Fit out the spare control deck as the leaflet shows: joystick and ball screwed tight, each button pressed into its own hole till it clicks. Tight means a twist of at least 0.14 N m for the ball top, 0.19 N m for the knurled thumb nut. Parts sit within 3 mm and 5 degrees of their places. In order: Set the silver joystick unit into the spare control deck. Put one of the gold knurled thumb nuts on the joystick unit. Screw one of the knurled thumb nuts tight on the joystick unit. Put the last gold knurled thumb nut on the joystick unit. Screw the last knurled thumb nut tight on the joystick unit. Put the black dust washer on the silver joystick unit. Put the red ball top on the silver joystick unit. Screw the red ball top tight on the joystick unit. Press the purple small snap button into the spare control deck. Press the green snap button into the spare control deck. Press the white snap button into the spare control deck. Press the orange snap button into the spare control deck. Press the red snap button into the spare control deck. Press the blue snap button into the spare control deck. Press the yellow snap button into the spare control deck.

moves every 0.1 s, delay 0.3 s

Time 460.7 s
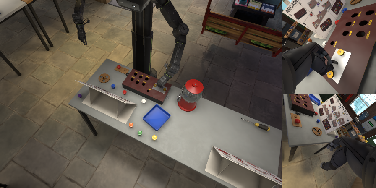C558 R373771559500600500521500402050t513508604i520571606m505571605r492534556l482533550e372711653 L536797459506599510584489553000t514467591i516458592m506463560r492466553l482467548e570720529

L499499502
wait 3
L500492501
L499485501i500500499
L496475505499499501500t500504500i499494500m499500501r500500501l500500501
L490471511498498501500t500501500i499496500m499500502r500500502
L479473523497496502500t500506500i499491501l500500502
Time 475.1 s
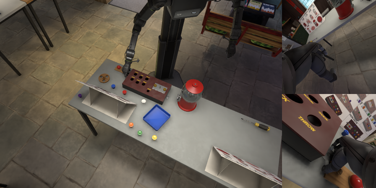C558 R466824507500600500456500410023t513514591i514563592m505537559r491534552l482533547e494737586 L683786529500600500515500599033t513492592i513430593m505463562r492466555l482467550e695700612

R500490501
R500489500
R500489500
R500489499
R500490499
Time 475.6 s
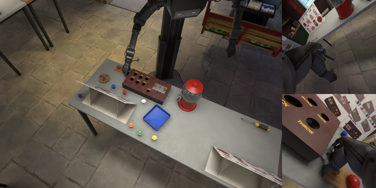C558 R466822507500600500456500410022t514515590i514563592m505537558r491534552l482534547e494736587 L683786529500600500515500599033t513492592i513430593m505463562r492466555l482467550e695700612

R500490500
R499492500
R499492500
R499494500
R499495500
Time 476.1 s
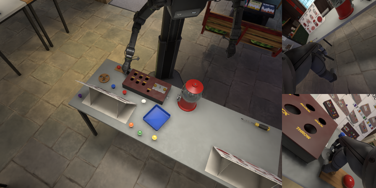C558 R466817507500600500456500410022t514515590i514563592m505537558r491534552l482534547e493735589 L683786529500600500515500599033t513492592i513430593m505463562r492466555l482467550e695700612

hold
hold
hold
hold
R500499501
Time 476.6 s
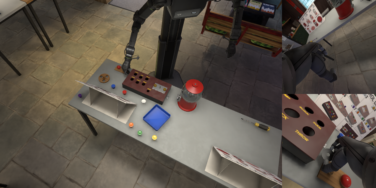C558 R466815507500600500456500410022t514515590i514563592m505537558r491534552l482534547e493734590 L683786529500600500515500599033t513492592i513430593m505463562r492466555l482467550e695700612

R500497501
R500495500
R499492500
R499489500
R499487500
R500484500
R500482499
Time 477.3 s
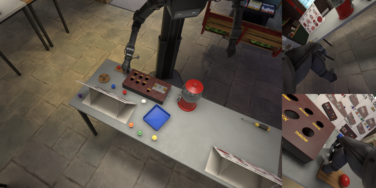C558 R466814507500600500456500410022t514515590i514563592m505537558r491534552l482534547e493733591 L683786529500600500515500599033t513492592i513430593m505463562r492466555l482467550e695700612

R501479499
R503477497
R508479494
R512484491
R516490488500499499500
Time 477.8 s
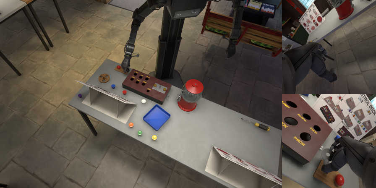C558 R466807507500600500456500410022t514515590i514563592m505537558r491534552l482534547e492731594 L683786529500600500515500599033t513492592i513430593m505463562r492466555l482467550e695700612

R519494486501497499500
R520498486501496498500
R521500486501495498500
R521500485500495497500
R521500485500495497500
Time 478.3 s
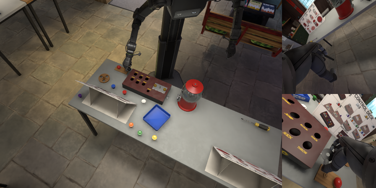C558 R470801504500600500457500410022t514515590i514563592m505537558r491534552l482534547e493732594 L683786529500600500515500599033t513492592i513430593m505463562r492466555l482467550e695700612

R521500485500495497500
R520500485500495497500
R520500486501495497500
R520499485501495497500
R520499485501495497500
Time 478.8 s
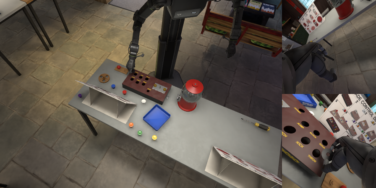C558 R478801499503600501463502407022t514515590i514563592m505537558r491534552l482534547e493734591 L683786529500600500515500599033t513492592i513430593m505463562r492466555l482467550e695700612

R521499486500495497500t499502499i501497499
R521499485500495497500
R521500485500494497500
R520500485500494497500
R519500485501495497500
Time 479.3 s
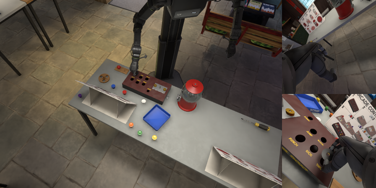C558 R487801493507600502469504405022t514515590i514562592m505537558r491534552l482534547e493736586 L683786529500600500515500599033t513492592i513430593m505463562r492466555l482467550e695700612

R519500485501495497500
R519499484501495496500
R520499484500495496500
R521499485500495497500
R521499485500495497500
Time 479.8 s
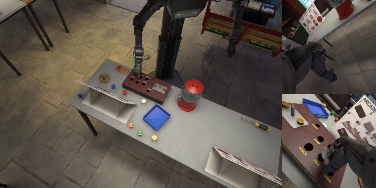C558 R495801487510599503476506403022t513515590i514562591m505537558r491534552l482534547e492738581 L683786529500600500515500599033t513492592i513430593m505463562r492466555l482467550e695700612

R520499485500495497500
R520499485500495497500
R519498486501495497500
R520497487501494497500
R519496487501494497500
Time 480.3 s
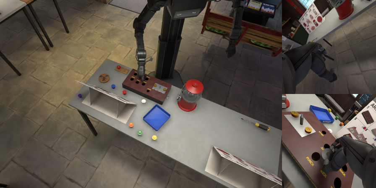C558 R503801482514599505483507402022t513515590i514562591m505537558r491534552l482534547e493740575 L683786529500600500515500599033t513492592i513430593m505463562r492466555l482467550e695700612

R520494487500494497500
R520493487500495497500
R520491486500495497500
R519491486500495497500
R518491486500495497500
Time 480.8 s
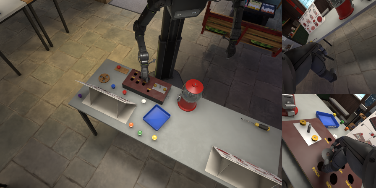C558 R511800476517598507491509401022t513515590i514562591m505537558r491534552l482534547e493742569 L683786529500600500515500599033t513492592i513430593m505463562r492466555l482467550e695700612

R518492486501495497500
R518492486501495497500
R519492486501495497500
R519492487500495497500
R519493486500495497500
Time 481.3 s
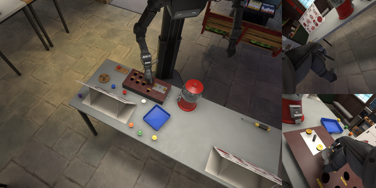C558 R519797471520598509498509400022t513515590i514562591m505537558r491534552l482534547e494743563 L683786529500600500515500599033t513492592i513430593m505463562r492466555l482467550e695700612

R519495486
R519496486t501501500i500498500
R519497486500499499500
R518499487
R516500489
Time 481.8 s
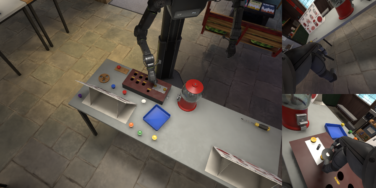C558 R526794466523597511504510401022t513515590i514562591m505537558r491534552l482534547e495744556 L683786529500600500515500599033t513492592i513430593m505463562r492466555l482467550e695700612

R514502490
R511505493
R508506494
R505507497
R503506499
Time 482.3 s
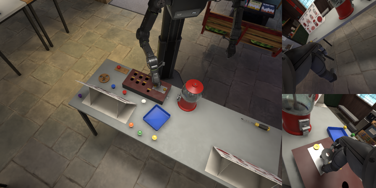C558 R533794461523597512505511401022t514515591i514562592m505537558r491534552l482534547e500746551 L683786529500600500515500599033t513492592i513430593m505463562r492466555l482467550e695700612

R502504500
hold
hold
R499501501
hold
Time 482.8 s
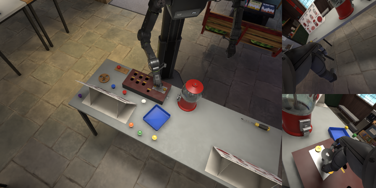C558 R536796459524597511505510401022t514515591i514562592m505537558r491534552l482534547e502747549 L683786529500600500515500599033t513492592i513430593m505463562r492466555l482467550e695700612

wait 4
R499499501
hold
hold
R498500502501500496500
R497502502502500493500
R496503502503500493500
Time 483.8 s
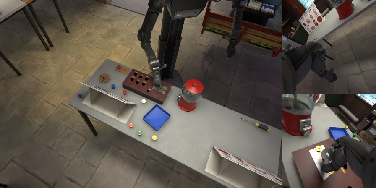C558 R536797459524597511505510401022t514515591i514562592m505537558r491534552l482534547e502747549 L683786529500600500515500599033t513492592i513430593m505463562r492466555l482467550e695700612

R497504501
R498505501
R499506501
R500505501
R500504501
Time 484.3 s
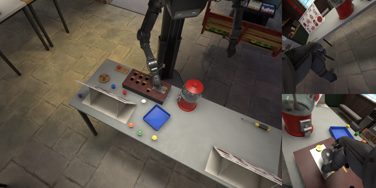C558 R535798460529595514506513401022t514515591i514562592m505537558r491534552l482534547e501746549 L683786529500600500515500599033t513492592i513430593m505463562r492466555l482467550e695700612

hold
hold
hold
hold
hold
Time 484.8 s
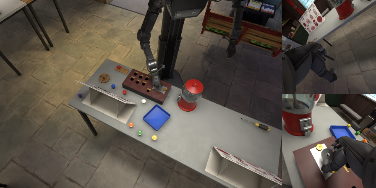C558 R535800460530594514506513401022t514515591i514562592m505537558r491534552l482534547e502746548 L683786529500600500515500599033t513492592i513430593m505463562r492466555l482467550e695700612

R499501501503500502500
R499502500505500503500
R499502500505500503500
R499502500
R499502500
R499503501
R499503501
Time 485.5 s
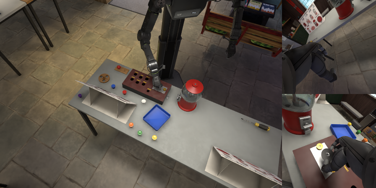C558 R535800460528594518506517402022t514515591i514562592m505537558r491534552l482534547e502746547 L683786529500600500515500599033t513492592i513430593m505463562r492466555l482467550e695700612

R499504501
R499504501
R499504501
hold
hold
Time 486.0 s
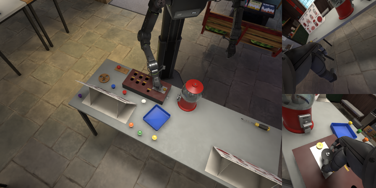C558 R535801460527594519506518402022t514515591i514562592m505537558r491534552l482534547e502746546 L683786529500600500515500599033t513492592i513430593m505463562r492466555l482467550e695700612

hold
hold
R499503500
R499506500
R500510500
R500512501
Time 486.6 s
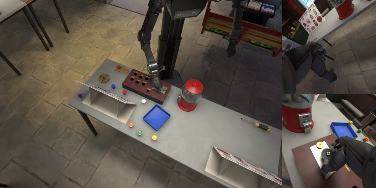C558 R535803460527594519506518402022t514515591i514562592m505537558r491534552l482534547e503746546 L683786529500600500515500599033t513492592i513430593m505463562r492466555l482467550e695700612

R500513501
R499513501
R499511501
R499508501
R499505501
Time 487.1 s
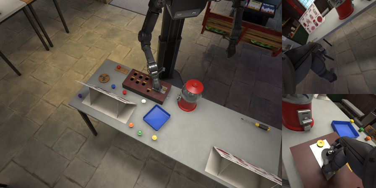C558 R535807460527594519506518402022t514515591i514562592m505537558r491534552l482534547e503747545 L683786529500600500515500599033t513492592i513430593m505463562r492466555l482467550e695700612

Rt499501499
R499504502t500501500i500500501
Rt500499500i500501501
Ri500502501
Rt500498500i499503501
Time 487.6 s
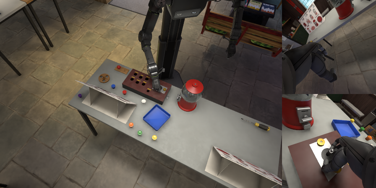C558 R535809460527595518506517402022t514515591i514562591m505537558r491534552l482534547e504747545 L683786529500600500515500599033t513492592i513430593m505463562r492466555l482467550e695700612

Rt499497500i499504501
Rt498496500i498507501m500500501r500500501
R499503501t499497500i498508502m500500502r500500502l500500501
Ri498509502m500500503l501499502
Ri498510503m500500503r500500502l501499502
